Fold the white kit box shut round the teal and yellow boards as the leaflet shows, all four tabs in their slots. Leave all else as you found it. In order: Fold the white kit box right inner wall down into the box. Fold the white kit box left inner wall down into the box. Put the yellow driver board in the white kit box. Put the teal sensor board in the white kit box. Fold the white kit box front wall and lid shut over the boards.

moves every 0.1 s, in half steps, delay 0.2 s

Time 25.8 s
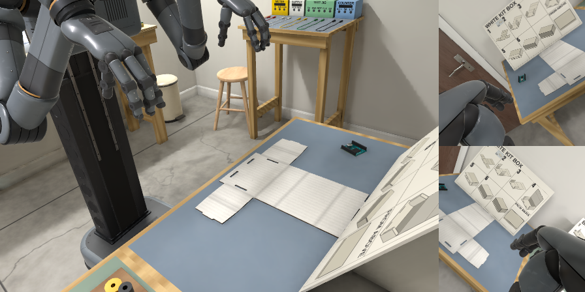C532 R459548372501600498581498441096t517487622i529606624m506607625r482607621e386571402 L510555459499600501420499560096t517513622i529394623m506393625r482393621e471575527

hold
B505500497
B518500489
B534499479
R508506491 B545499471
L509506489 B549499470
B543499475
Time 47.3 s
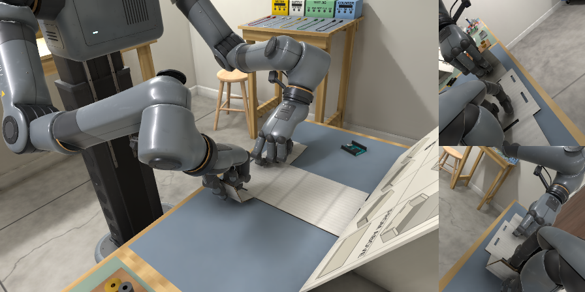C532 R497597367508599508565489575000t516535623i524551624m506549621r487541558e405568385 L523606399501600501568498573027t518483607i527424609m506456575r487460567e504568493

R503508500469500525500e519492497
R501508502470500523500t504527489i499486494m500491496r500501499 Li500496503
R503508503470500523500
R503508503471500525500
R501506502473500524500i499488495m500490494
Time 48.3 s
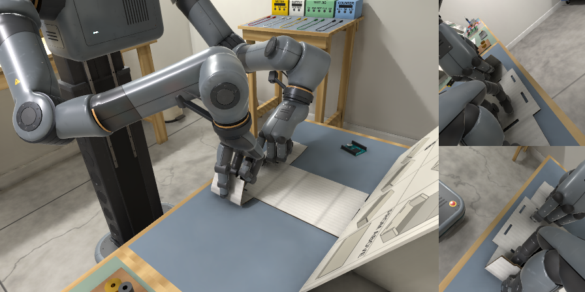C532 R498598369473591469561541568000t516535623i524549624m506549623r486543556e415562382 L523606399501600501568498573027t518483607i527424609m506456575r487460567e504568493

R494494490527500476500
R495492491527500476500i499487494
R496492493527500476500
R496490493526500478500t503520493i499490496m500492496 L501512502
R500488497518500484500t501507498i500496499m500497499 L501512502
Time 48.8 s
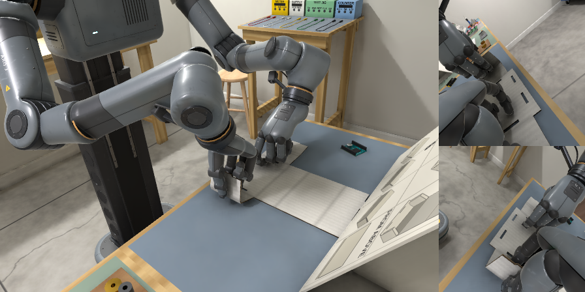C532 R497596368491599489565514574000t516536623i524549624m506550623r486543556e410565382 L523606399501600501568498573026t518483607i527425609m506456575r487460567e504568493

R503484500509500492500t500499500i500500499m500501500
R504478502505500496500t500499500i500502500 Li500495502
R501472502506500495500t500501499i500499499m500499499
R497454497514500488500t500500499i500499499m500499499
R495444491524500482500t500497500i500502500m500503500
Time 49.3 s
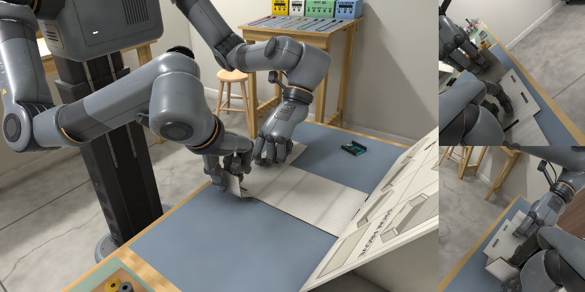C532 R497591368502600501566498575001t516534623i524552624m506551624r486543556e407566383 L523606399501600501568498573027t518483607i527424609m506456575r487460567e504568493

R490460482528500478500t500491500i501512500m500512500r500499504 Li500496503
R483490475530500477500t501484500i502521500m500517500r500499505
R478508472529500475500t501488500i502517500m500517500r500499505
R475516471529502475500t501495500m500510501r500499506
R475530471530500477500t500502500r500499505
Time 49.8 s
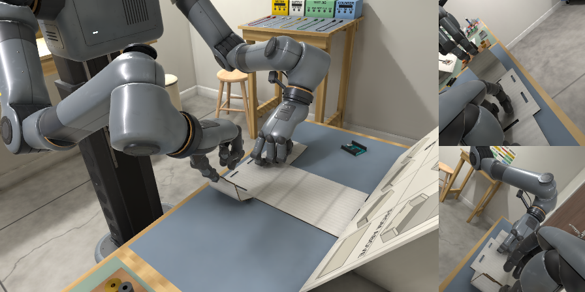C532 R494582365521595523563469571026t517523623i525565624m506564624r487542560e405567383 L523606399501600501568498573027t518483607i527424609m506456575r487460567e504568493

R478542472528500478500r500499504
R489532481518500484500
Rr500500501 Li500496503
Rr500500501
hold
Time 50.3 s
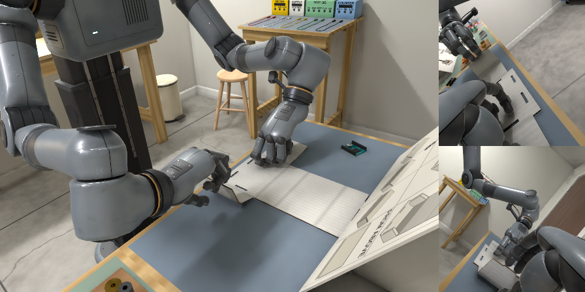C532 R489589359538582542555443562032t517522623i526571624m506571625r487540566e402569385 L523606399501600501568498573027t518483607i527425609m506456575r487460567e504568493

hold
R500502497
R499496496
R496486495
R491482489
R486492481
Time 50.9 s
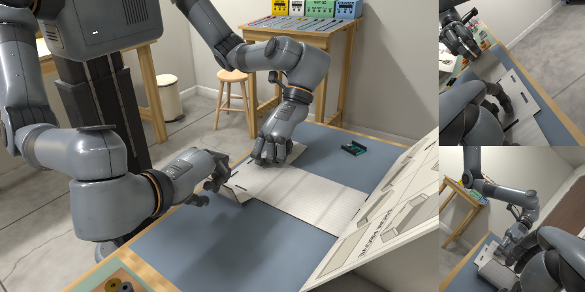C532 R489588359537583542555444562032t517522623i526571624m506571625r487540567e402569385 L523606399501600501568498573027t518483607i527424609m506456575r487460567e504568493

R487500479501502502500
hold
R500500497500500500500
hold
R502502499
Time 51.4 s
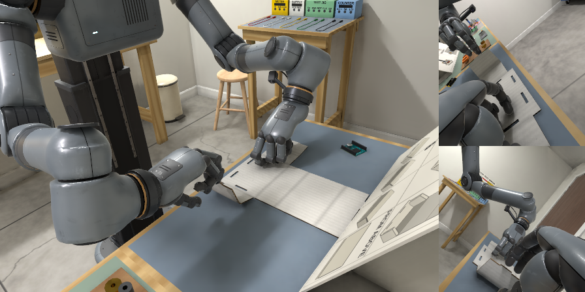C532 R486586356537583542556444561032t517522623i526571624m506571625r487540567e401568383 L523606399501600501568498573027t518483607i527425609m506456575r487460567e504568493

R502512499497500503500
R503530500492500507500
R509536508495500504500
R520524523505500496500
R526510533509500492500
